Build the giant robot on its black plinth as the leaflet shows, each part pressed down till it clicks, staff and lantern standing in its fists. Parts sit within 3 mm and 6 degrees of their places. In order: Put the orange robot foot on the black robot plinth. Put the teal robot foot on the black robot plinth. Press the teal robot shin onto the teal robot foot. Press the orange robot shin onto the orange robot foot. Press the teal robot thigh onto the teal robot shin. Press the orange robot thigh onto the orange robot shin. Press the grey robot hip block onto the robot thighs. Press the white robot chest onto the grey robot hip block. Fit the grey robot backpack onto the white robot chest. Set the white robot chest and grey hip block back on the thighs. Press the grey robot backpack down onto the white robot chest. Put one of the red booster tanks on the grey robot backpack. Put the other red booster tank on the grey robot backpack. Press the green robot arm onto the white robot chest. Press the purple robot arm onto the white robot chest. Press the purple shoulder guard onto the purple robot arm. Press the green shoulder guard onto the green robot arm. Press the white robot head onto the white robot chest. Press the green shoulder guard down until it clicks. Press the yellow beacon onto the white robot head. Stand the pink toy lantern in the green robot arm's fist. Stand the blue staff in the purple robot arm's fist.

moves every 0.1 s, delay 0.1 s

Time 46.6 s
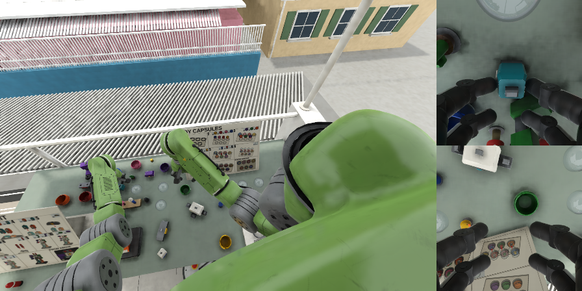C555 R467668329500600500401500512040t519472646i518528646m482528646r482472646e524625282 L366706332472596504483500401027t518522645i518480645m482481644r482518644e424629265

L501500499t500507502i500490503
Lt500502501i500496501
Lt500496500i500503500m500502501r500498501
Lt500490499i500511499m500509500r500491500
Lt500486499i500513499m500512500r500488500
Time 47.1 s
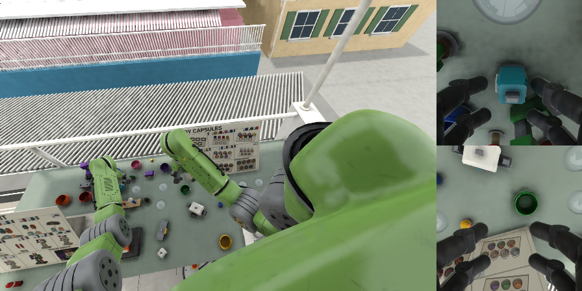C555 R467668329500600499401500512040t519472646i518528646m482528646r482472646e524625282 L366706332472596505483500401037t518526647i518473647m482474647r482526647e424630265

Lt500487500i500513500m500512500r500488500
Lt500496498i500508497m500506498r500494498
Lt500487493i500524489m500518491r500482491
Lt500477487i500537479m500528482r500472482
Lt500473486i500538479m500527483r500473483
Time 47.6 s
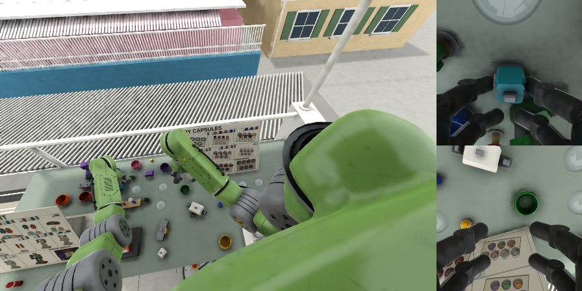C555 R466668329500600500401500512040t519472646i518528646m482528646r482472646e524625282 L366706332472596505483500401025t518520647i518480647m482490644r482510644e424630265

Lt500470486i500539479m500524486r500476486
L501494499
L501487499t500471486
L500477499i500540478
L500468499
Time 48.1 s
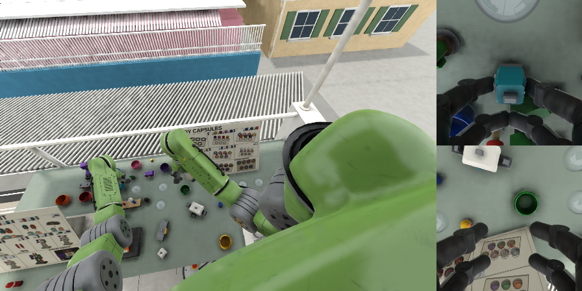C555 R467668329500600499401500512040t519472646i518528646m482528646r482472646e524625282 L366703332472596505483500401023t518519646i518480646m482495642r482505642e425630264

L501461499
L501458500
L501460500
L500465499
L500474499
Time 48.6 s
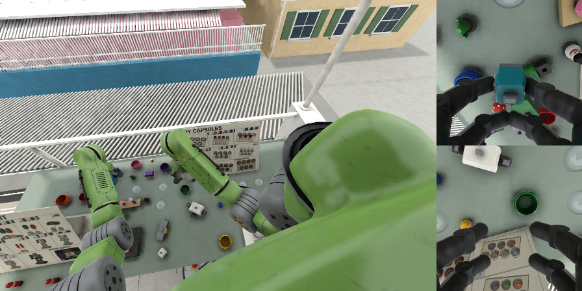C555 R467668329500600499401500512040t519472646i518528646m482528646r482472646e524625282 L366683332472596505483500401023t518519646i518480646m482495642r482505642e425630263

L500483499
L501491500
hold
L501499499
hold
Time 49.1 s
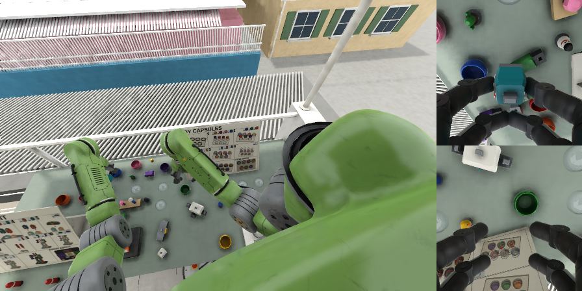C555 R467668329500600499401500512040t519472646i518528646m482528646r482472646e524625282 L366676332472596505483500401023t518519646i518480646m482495642r482505642e424629264

hold
B493498499
B480495498
B466492497
B455490497
B447487496
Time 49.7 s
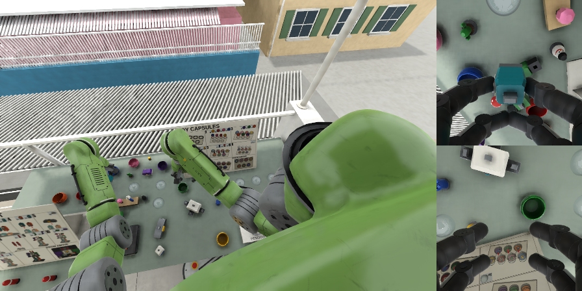C556 R468668328500600499401501512040t519472646i518528646m482528646r482472646e530625276 L368677330472596504483500401023t518519646i518480646m482495642r482505642e430629259

B442486495
B442486495
B445487495
B452489496
B462491497
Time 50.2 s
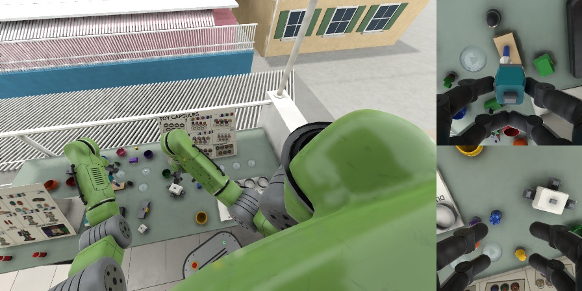C555 R466668330500600500401500512040t519472646i518528646m482528646r482472646e524625282 L365676333471596505483500401023t518519646i518480646m482495642r482505642e424629264

B475494498
B488497499
hold
hold
hold
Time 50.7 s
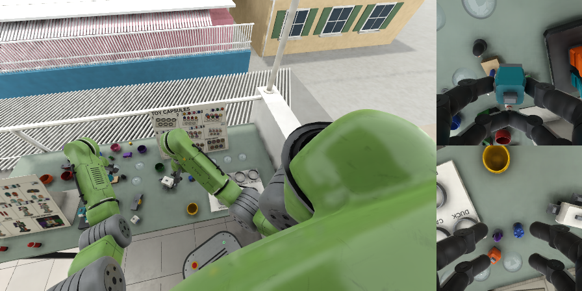C555 R466668330500600500401500512040t519472646i518528646m482528646r482472646e523625283 L366676333472596505483500401023t518519646i518480646m482495642r482505642e423629265

hold
hold
hold
hold
hold
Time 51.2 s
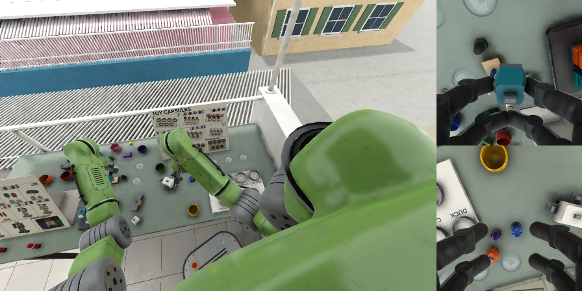C555 R467668329500600500401500512040t519472646i518528646m482528646r482472646e524625282 L366676332472596505483500401023t518519646i518480646m482495642r482505642e424629264

hold
L498499497500507500500
L498498492500515500500
L496496485500527500500
L494495479500539500500
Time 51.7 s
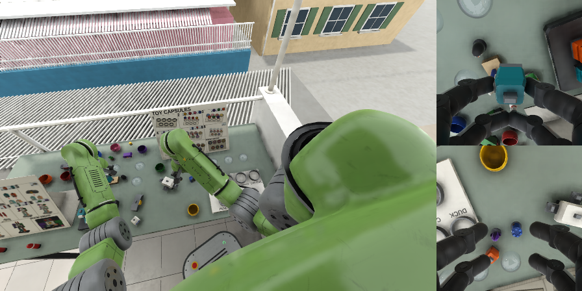C555 R467668329500600499401500512040t519472646i518528646m482528646r482472646e524625281 L366676330473596509468500405023t518519646i518480646m482495642r482505642e425632259

L492496475500547500500
L489497474500552500500
L488498475500554500500
L489499476500555500500
L489499476500555500500
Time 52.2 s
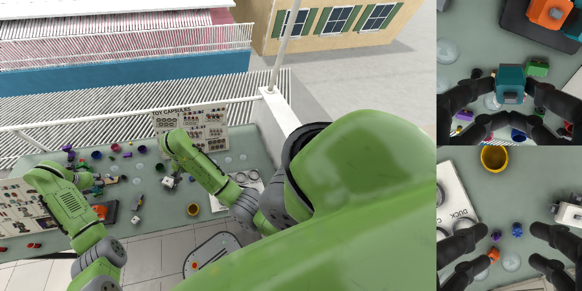C555 R466668330500600500401500512040t519472646i518528646m482528646r482472646e524625282 L361675319488596526409500459023t518519646i518480646m482495642r482505642e421635250

L489498476500555500500
L490498476500555501500
L490498476500555501500
L490499476500554500500
L491501478500553500500
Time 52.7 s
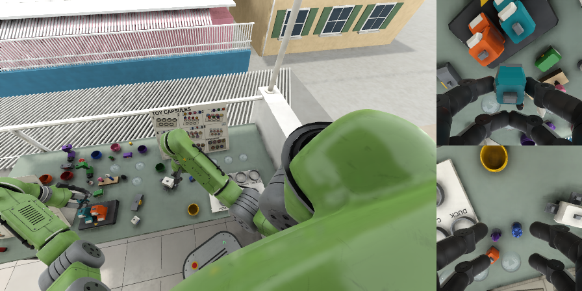C555 R467668329500600500401500512040t519472646i518528646m482528646r482472646e524625282 L355675305519596522424500565023t518519646i518480646m482495642r482505642e406625249

L492503481500546501500
L495506485500536501500
L498507490500523500500
L500505495500511500500
L501502498500504501500
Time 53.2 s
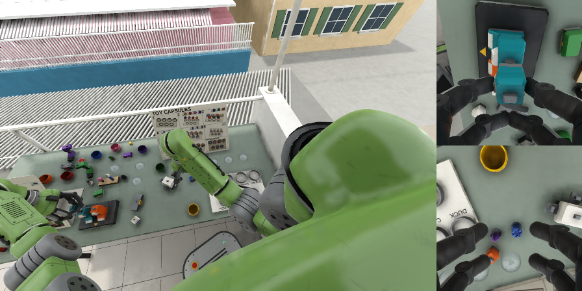C555 R467668329500600500401500512040t519472646i518528646m482528646r482472646e525625282 L352678297529595506480500598023t518519646i518480646m482495642r482505642e399618252

hold
hold
hold
hold
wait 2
L502500500499501500500
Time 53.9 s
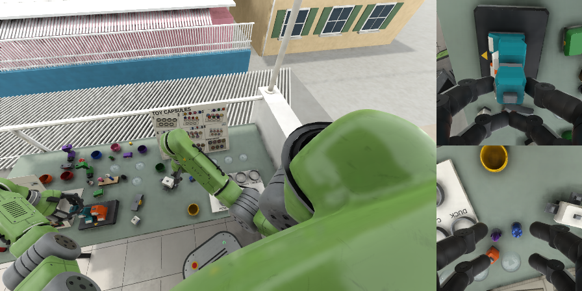C555 R467668329500600500401500512040t519472646i518528646m482528646r482472646e524625282 L352678296529596506481500598023t518519646i518480646m482495642r482505642e400618252

L502503501
L501506501499500500500
L501509500
L501509499500500500500
L502508499
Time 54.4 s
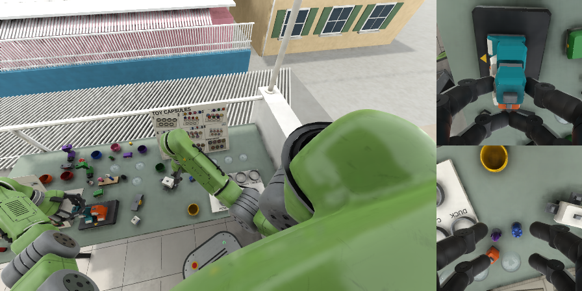C555 R467668329500600500401500512040t519472646i518528646m482528646r482472646e524625282 L352682297529596504482501598023t518519646i518480646m482495642r482505642e399617253

L502507499
L502507499
L502507499
L502508500
L502509499
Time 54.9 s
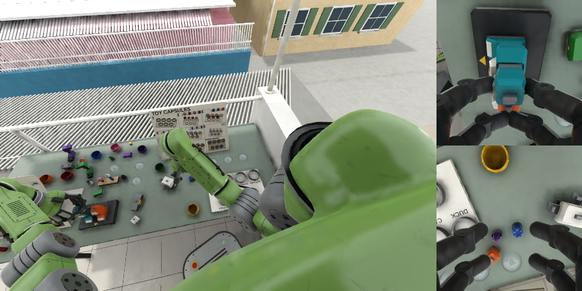C555 R466668330500600500401500512040t519472646i518528646m482528646r482472646e523625283 L351683298528596505482501598023t518518646i518479646m482495642r482505642e397617254

hold
hold
hold
R503502505501504500500t500502500i500498500m500498500r500502500 L502506499t500486495i500523492m500513494r500487494
R508505513501510501500t500509498i500487497m500487497r500513497 L502503499t500501500i500501500m500501500r500499500
R514511524502518502500t500502500i500497500m500497500r500503500 L502501499i500499500m500499500r500501500
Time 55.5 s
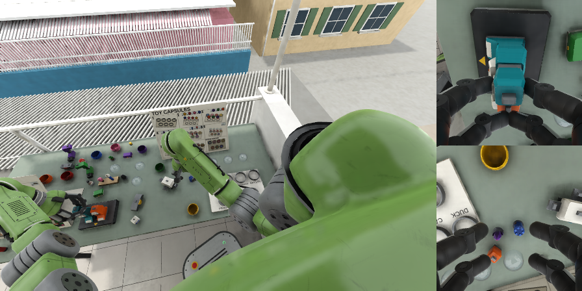C555 R468669333499600501402499519034t519475646i518525646m482525646r482475646e524626283 L351683298528596504482501598025t518518646i518478646m482494642r482506642e398617254

R520516532504524503500t500509498i500487497m500487497r500513497 L502499499t500501500m500499500r500501500
R525521538506529503500t500496501i500505502m500506502r500495502 L502497499t500501500i500499500m500499499r500501499
R528525539506530503500 L503496498t500502500i500499500m500498500r500502500
R527527537506529502500i500508502m500508502r500492502 L503492498t500510500i500493500m500485502r500515502
R523525532506525501500 L502487499t500511500i500491499m500481503r500519503
